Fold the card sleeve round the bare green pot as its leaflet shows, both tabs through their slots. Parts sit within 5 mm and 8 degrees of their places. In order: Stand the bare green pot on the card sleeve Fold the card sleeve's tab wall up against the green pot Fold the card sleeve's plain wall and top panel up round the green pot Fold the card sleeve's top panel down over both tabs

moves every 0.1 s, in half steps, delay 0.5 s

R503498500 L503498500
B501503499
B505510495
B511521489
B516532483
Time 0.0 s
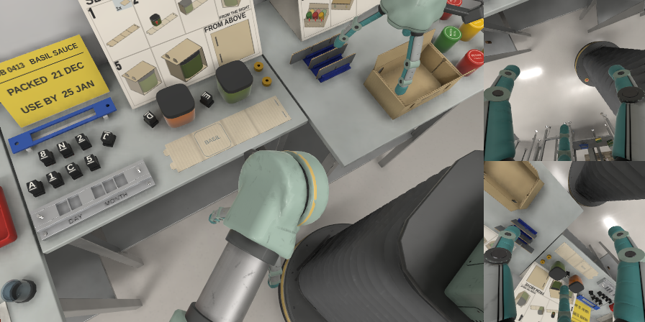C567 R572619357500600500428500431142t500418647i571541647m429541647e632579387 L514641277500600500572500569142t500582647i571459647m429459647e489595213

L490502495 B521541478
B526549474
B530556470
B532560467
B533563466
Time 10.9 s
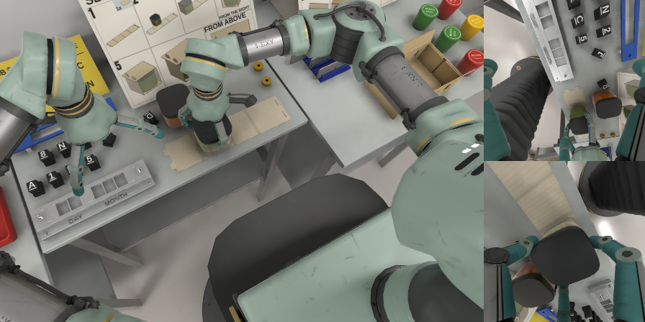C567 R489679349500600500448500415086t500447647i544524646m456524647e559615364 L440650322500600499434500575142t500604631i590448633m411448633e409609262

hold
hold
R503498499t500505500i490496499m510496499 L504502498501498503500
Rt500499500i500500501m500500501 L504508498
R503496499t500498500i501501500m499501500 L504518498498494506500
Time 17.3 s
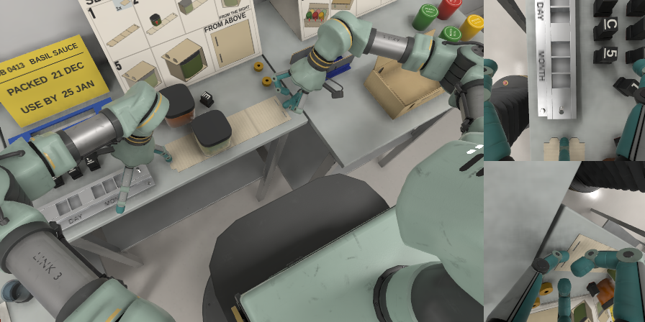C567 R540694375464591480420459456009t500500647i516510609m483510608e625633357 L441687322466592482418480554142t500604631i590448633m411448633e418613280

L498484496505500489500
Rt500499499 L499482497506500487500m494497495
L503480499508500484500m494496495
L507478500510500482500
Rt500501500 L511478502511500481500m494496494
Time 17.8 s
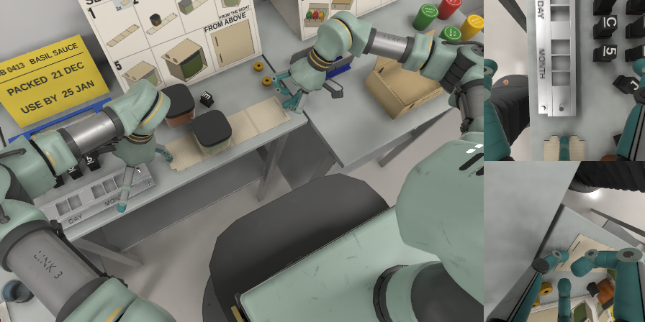C567 R540693375464591480420459456009t500500647i516510609m483510608e624633357 L441686322467593482418481554142t500604631i590448633m412449635e419613280

R497498498 L515480506511500481500m494496494
R495498497 L520482509511500481500m493496494
R495496497t500502500 L524486511511500481500
R496496495 L524490511510500482500m494497495
R496490495 L522492510507500486500
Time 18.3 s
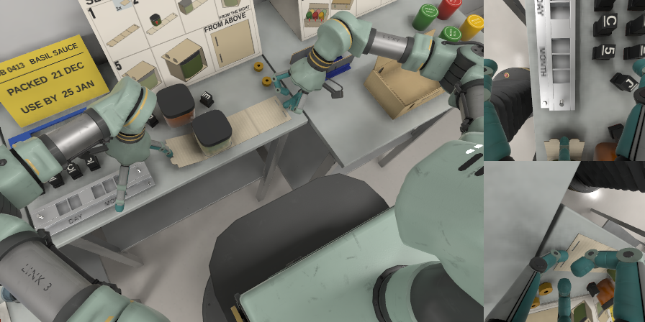C567 R540693375464591480420459456010t500499646i516510609m483510608e624633357 L442683322476596487416486553142t500604631i590448633m411449634e415612275

R496482495 L522490510m498499497
R496474495t500502499 L522488507m499499498
R496466495 L522490507501500498500
R495458494 L517492507m497498497
R492452494498500503500 L515492506
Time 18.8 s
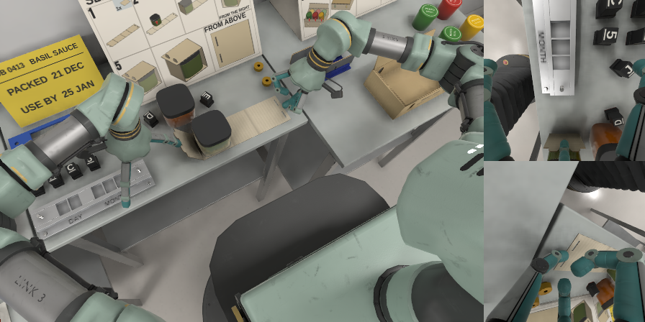C567 R539693375464591480420459456009t500500647i516510609m483510608e624633357 L446680325489599494415494553142t500604631i590448633m407446630e413614271

R487450491498500506500t500502499 L511494505m497498497
R483450489497500508500 L511494502m499499498
R480454486497500508500 L509496501m501500500
R479456485495500507500t500501499 L507496500
R479462485495500507500 L503492499
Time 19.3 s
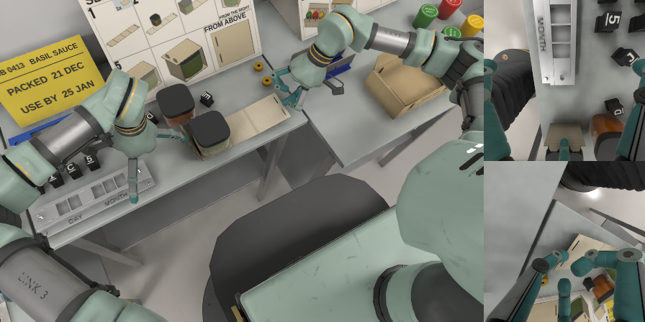C567 R539688375464591480420459456009t500500647i516510609m483510608e624631358 L451679327491600495415495552142t500604631i590448633m409448632e414615272

R482466488t500500499 L497488498
R483468489 L485484490
R485468490 L471484482
R483466489499500502500 L456492472
R480464486 L445504467499500502500
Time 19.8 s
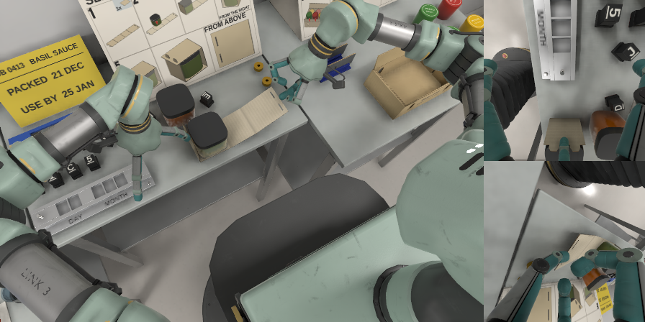C567 R535679373460589479422455457010t500501646i516510609m483510608e624629359 L453678328491600495415495552142t500604631i590448633m411448633e415615274

R477460484499500504500t500500501 L442522465497500505500
R474458482499500504500 L448538469496500509500
R471458482497500505500 L463550477494500513500
R469460481 L479552485493500514500
R466462479497500505500 L495544494494500513500
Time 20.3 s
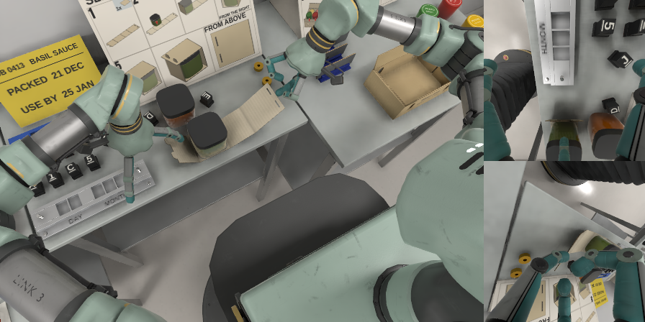C567 R532672371458588477423453458010t500501646i516510609m483510608e622627360 L448676326491600495415495552142t500604631i590448633m411448633e413613271

R463462477t500499500 L506530502496500509500
R459462475498500506500 L515516506499500504500
R456464472498500506500 L522504510501500498500
R454468471497500505500 L525494510505500493500
R451472472497500505500 L527488514506500487500
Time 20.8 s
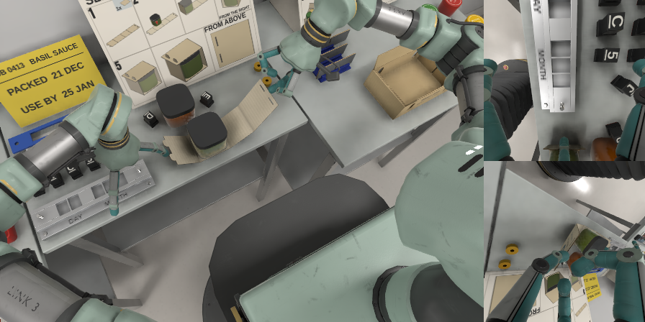C567 R526665368456587476424450459009t500500647i516510609m483510608e619625362 L439684321485598491415491553142t500604631i590448633m411448633e411615266

R448476469497500505500 L531488514508500484500
R445478467498500506500t500501500 L535492516510500482500
R442482465498500506500 L540494520508500484500
R438488463498500506500 L544498520507500486500
R435494463497500505500 L544498520
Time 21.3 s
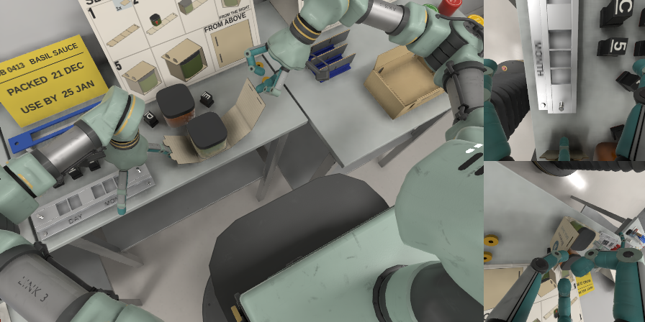C567 R517658363453585475426447460009t500499647i516510609m483510608e613625364 L442687323484598491415491553142t500604631i590448633m411448633e413617270

R434500462497500505500 L535498516503500495500
R437516464 L525498510
R445540467 Lm498499498
R465564476t500499500 Lm497499498
R491576492 Lm496499498
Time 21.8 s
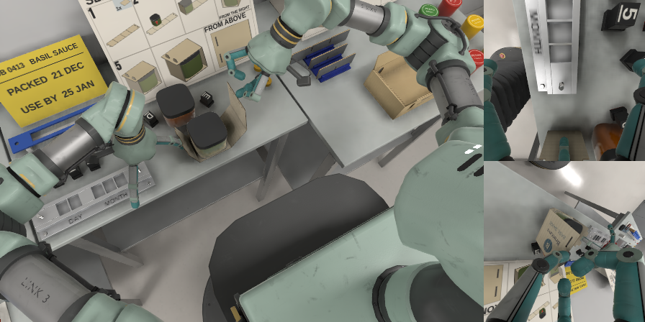C567 R505654357450582473428443461010t500501647i516510609m483510608e603626366 L450686327495600497415497552142t500604631i590448633m411448633e414620270

R511572502
R514554505 L503496499m497498498
R504536501
R493520495
R488510492 Lm498499498
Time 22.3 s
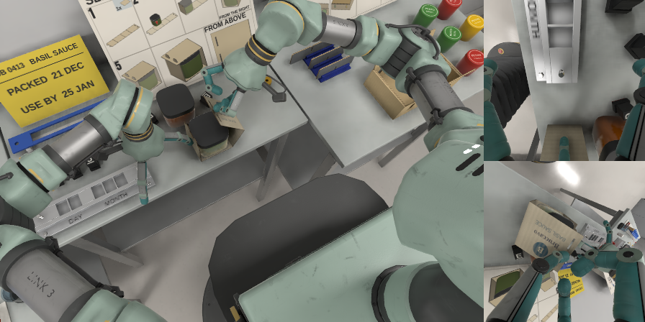C567 R494661351449581472429442461010t500501646i516510609m483510608e592631365 L454687329496600498415498552142t500604631i590448633m411449633e416621273

R491504492
hold
hold
hold
hold
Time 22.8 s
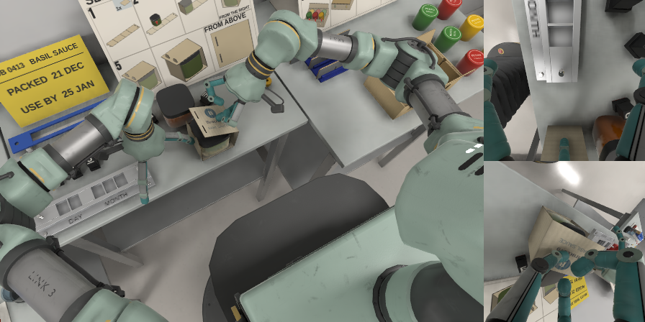C567 R495671351449581472429441461009t500500646i516510609m483510608e594637363 L454686329496600498415498552142t500604631i590448633m409448632e416621273

hold
R493502495 L499498497
R488506492
R485508490t500500501 Lm499500499
R487508491
R492508494
R498506496 Lm499499499
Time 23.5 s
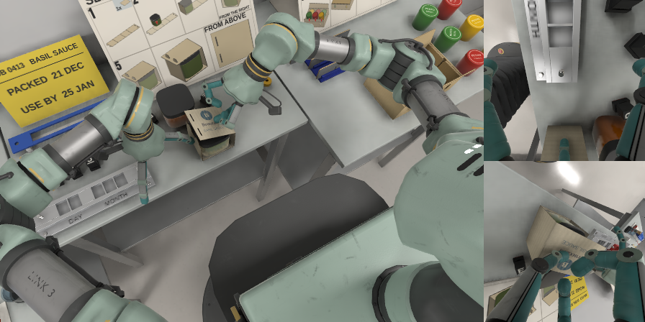C567 R494672350449581472429442461009t500500646i516510609m483510608e593638363 L454686329496600498415498552142t500604631i590448633m409448632e416621273

hold
R502500497t500499500 L503498499
hold
Rt500499500 L504498501
Rt500499500
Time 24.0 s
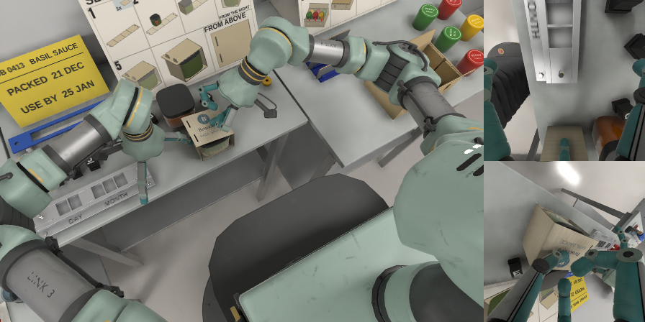C567 R491673349449581472429441461009t500500647i516510609m483510608e591639362 L454686329496600498415498552142t500604631i590448633m410448632e416621273

R501498498 L504498501
hold
R501500498 L504496501
R501502498 L503496499
R501504498 L501496498
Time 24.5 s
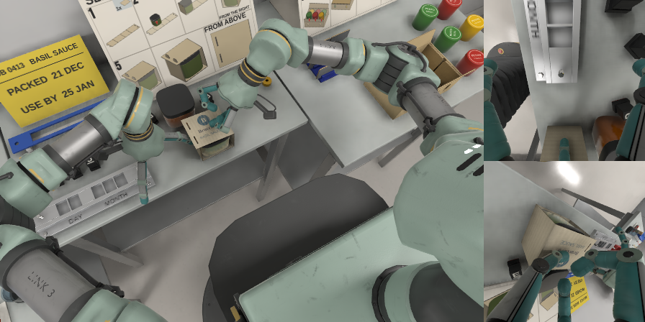C567 R491674349449581472429441461009t500500647i516510609m483510608e591639362 L454687329496600498415498552142t500604631i590448633m409448632e416621273

R501504498 L498498496
R501504498 L496498495
L496498495
hold
Rt500498501 Lm501500500
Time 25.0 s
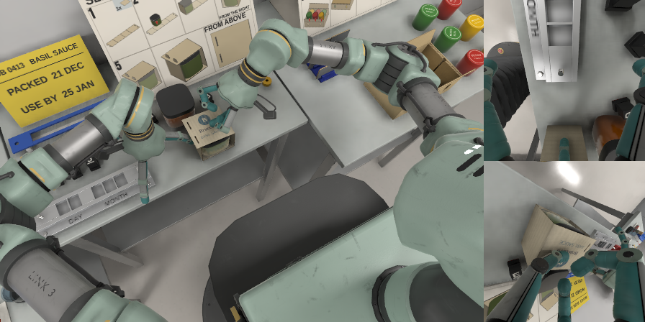C567 R491674349449581472429441461009t500500646i516510609m483510608e591639362 L454686329496600498415498552142t500604631i590448633m410448633e416621273

Lm501500500
hold
Rt500497502 Lm499500499
R503482499 L490488490
R506454499 L469474479501500503500
